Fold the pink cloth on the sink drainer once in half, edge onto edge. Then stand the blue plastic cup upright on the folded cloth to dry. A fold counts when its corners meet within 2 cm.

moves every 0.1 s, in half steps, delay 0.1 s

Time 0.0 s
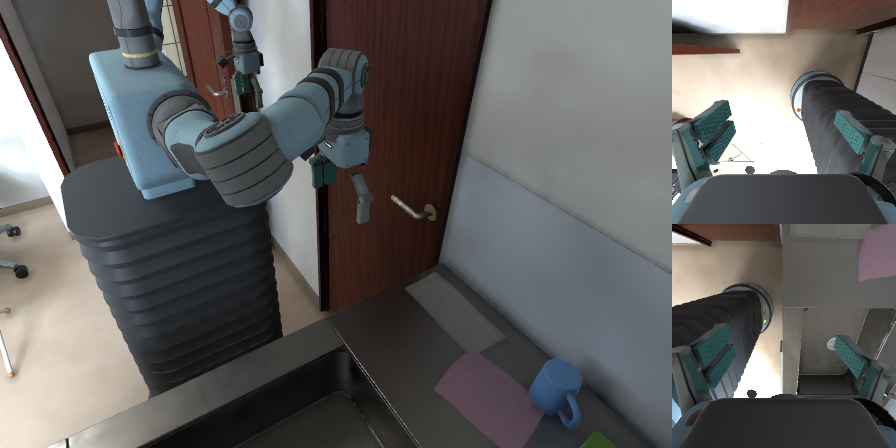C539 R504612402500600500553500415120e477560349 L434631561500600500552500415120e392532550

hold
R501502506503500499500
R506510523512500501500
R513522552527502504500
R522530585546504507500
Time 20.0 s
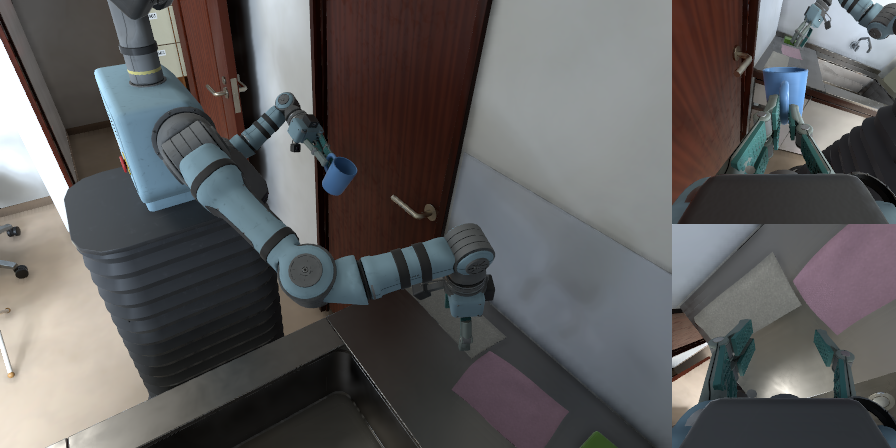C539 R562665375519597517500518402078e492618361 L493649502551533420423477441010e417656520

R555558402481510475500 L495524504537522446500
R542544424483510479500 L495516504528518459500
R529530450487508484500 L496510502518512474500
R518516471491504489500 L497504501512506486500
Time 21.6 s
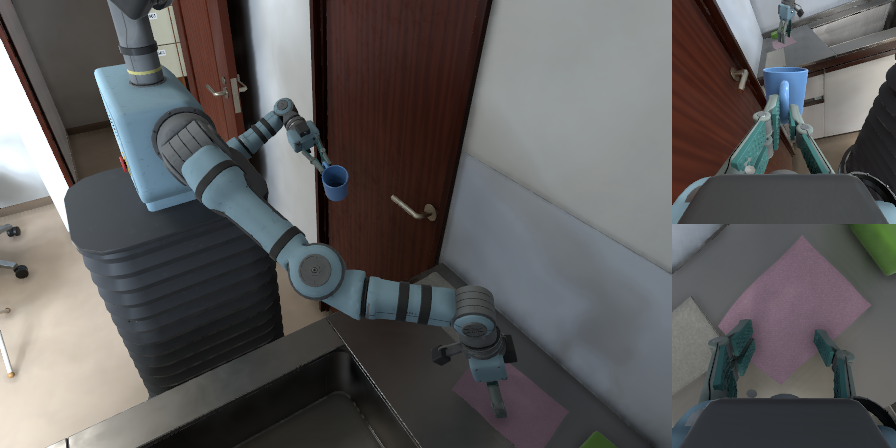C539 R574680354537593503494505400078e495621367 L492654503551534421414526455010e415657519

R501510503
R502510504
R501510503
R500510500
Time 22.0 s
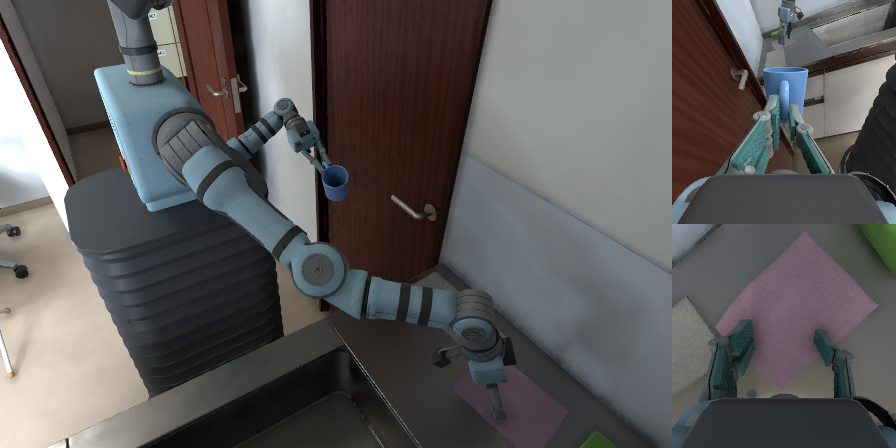C539 R575682354537593503494505400078e496622368 L492654503551534421414526455010e415657519

R500500500
hold
hold
hold
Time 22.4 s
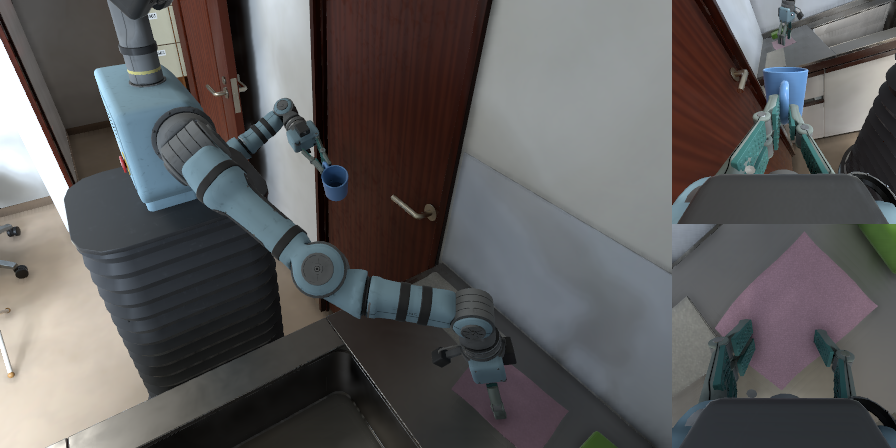C539 R575682355537593503494505400078e496622369 L492654503551534421414526455010e415657519

hold
hold
hold
R500502500
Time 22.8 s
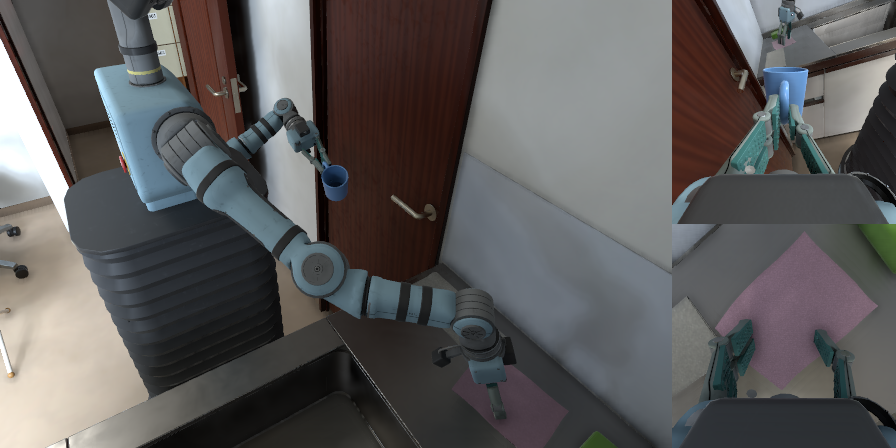C539 R575682355537593503494505400078e496622369 L492654503551534421414526455010e415657519

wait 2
R497504498
R490504493499500502500
R482504488500498507500
R475504480500498510500
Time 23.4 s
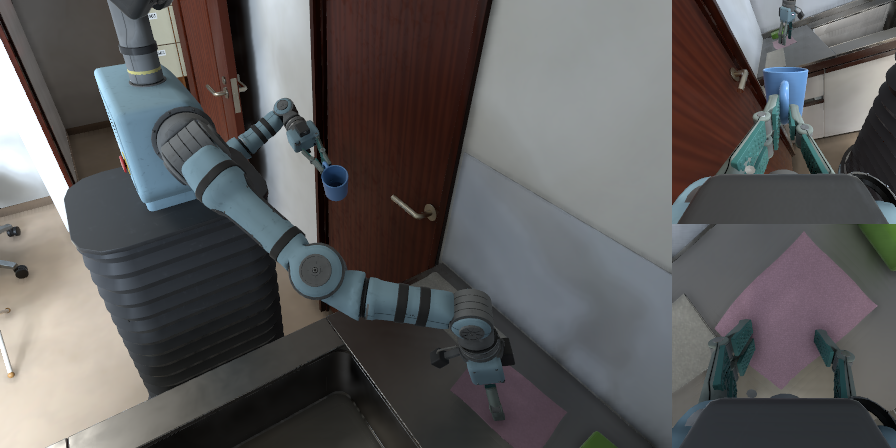C539 R573682354536593502494504400078e495622368 L492654503551534421414526455010e415657519

R469504479500500514500
R464504475499500516500
R464504482499500516500
R460504495498500518500
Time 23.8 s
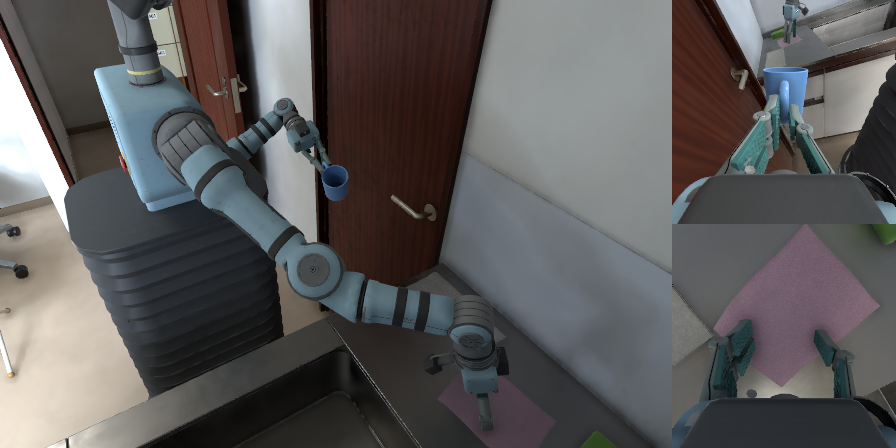C539 R567682349527596502494504400078e495620366 L492654503551534421414526455010e415657519

R459504506499500519500
R460504516500500517500
R457504524500500514500
R456504526499500512500
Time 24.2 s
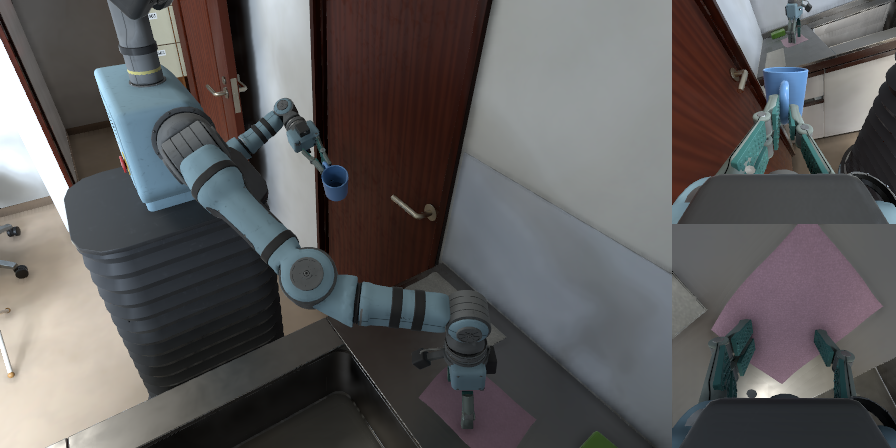C539 R559683351515599501494502400078e492621363 L492654503551534421414526456010e415657519

R454504524500498510500
R457502524500498510500
R464502521502500508500
R474504514
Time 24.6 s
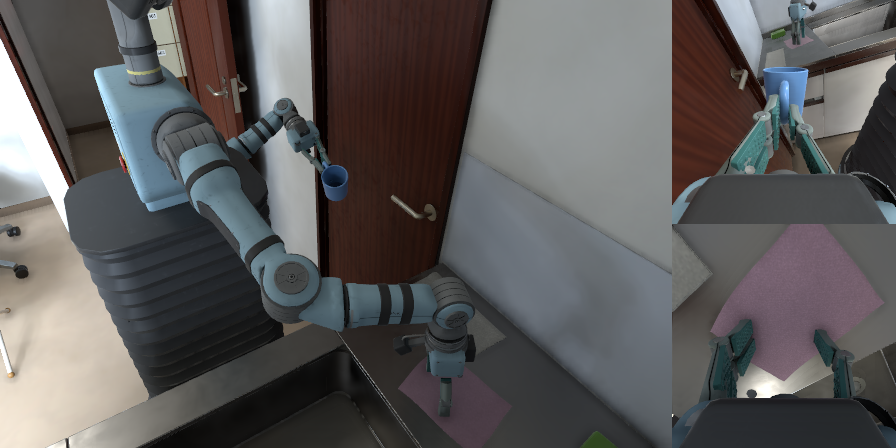C539 R550683356509600500494500400078e485619355 L492654503551534421414526456010e415657519

R484502509
R492502504
hold
hold
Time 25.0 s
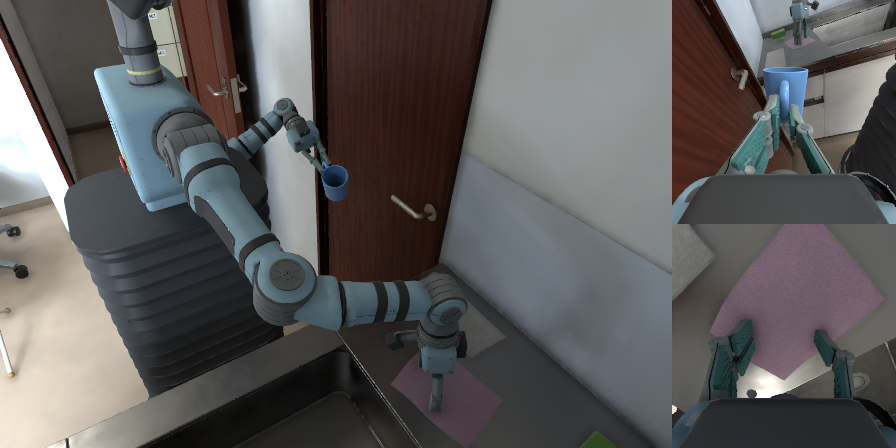C539 R547683358508600500494501400078e483616352 L492654503551534421414526455010e415657519

hold
R500492500
R500486500499496502500
R504482498499480502500
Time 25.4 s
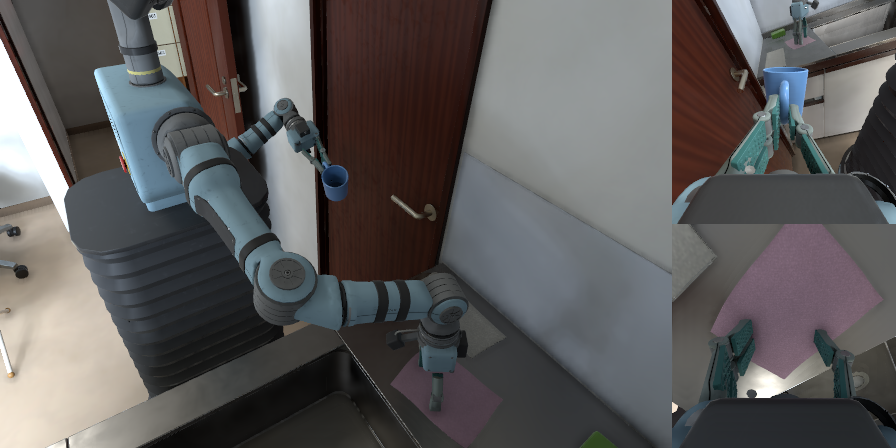C539 R547682358508600500494501400078e483615352 L492654503551534421414526455010e415657519

R509482497498462503500
R512488496497446505500
R517494497498432506500
R521498495495426507500
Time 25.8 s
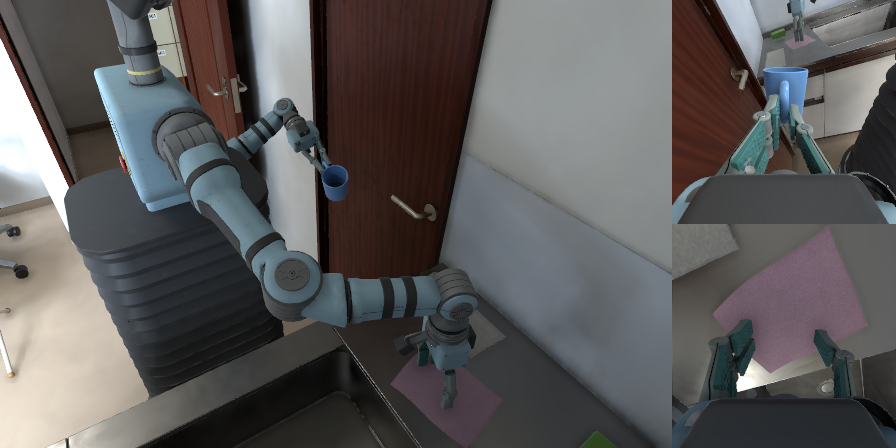C539 R549679357504600501527500404078e486617355 L492654503551534421414526455010e415657519

R518498495494430505500
R514498497495446504500
R509498497496466502500
R507500497497480501500
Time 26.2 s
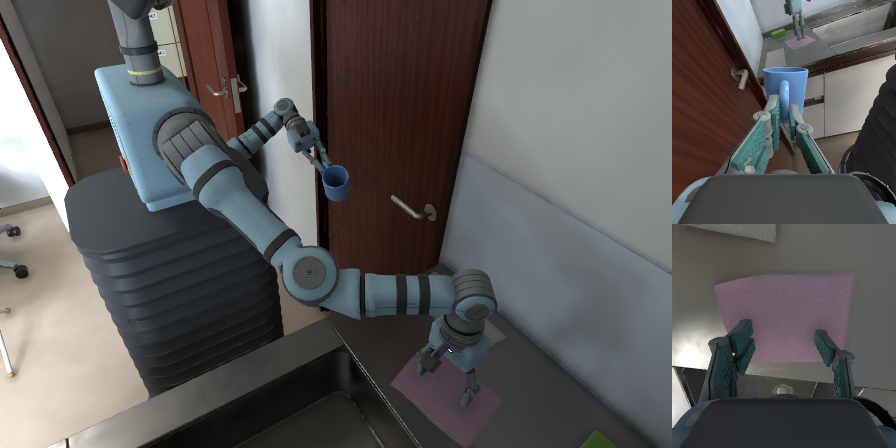C539 R553678356500600501566501425078e493620363 L492654503551534421414526455010e415657519

R504500498498490499500
R501500498498494499500
hold
hold
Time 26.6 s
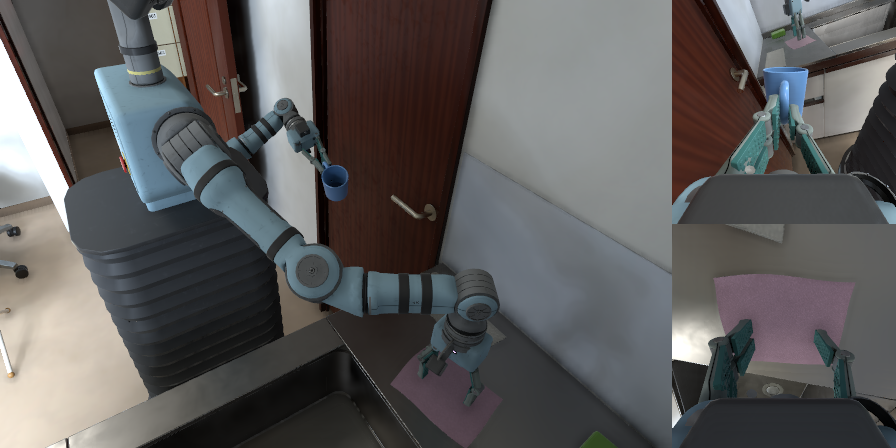C539 R553678356500600500572500431078e494620365 L492654503551534421414526455010e415657519

hold
hold
R500500500500502500482
R501506498
